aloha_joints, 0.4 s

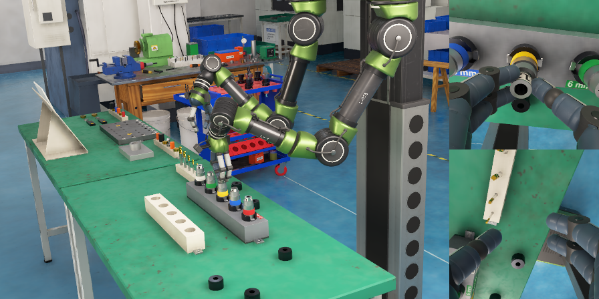R joints 41 11 127 38 -112 141, 424 -438 204, 0 0 -100, -93 -36 0, 42, tips 0 -30 145, 12 29 147, -12 29 147. L joints -25 24 95 35 -99 127, 535 -57 135, -2 3 -100, 0 -100 -3, 10, tips 0 14 145, 12 -12 147, -12 -14 146. Torso joints 666. Base. Camera 1300 1588 781, -41 -86 -29, -89 45 -6
[-0.435, 0.417, 1.657, 0.612, -1.735, 2.224, 0.08, 0.000, 0.014, 0.145, 0.012, -0.012, 0.147, -0.012, -0.014, 0.146, 0.720, 0.196, 2.221, 0.661, -1.953, 2.454, 0.33, 0.000, -0.030, 0.145, 0.012, 0.029, 0.147, -0.012, 0.029, 0.147, 0.666, 0.000, 0.000, 0.000]

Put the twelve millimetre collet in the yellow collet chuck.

[-0.436, 0.414, 1.651, 0.611, -1.729, 2.220, 0.00, 0.000, 0.007, 0.143, 0.012, -0.007, 0.145, -0.012, -0.008, 0.144, 0.725, 0.183, 2.228, 0.665, -1.937, 2.424, 0.32, 0.000, -0.028, 0.145, 0.012, 0.027, 0.147, -0.012, 0.027, 0.147, 0.666, 0.000, 0.000, 0.000]
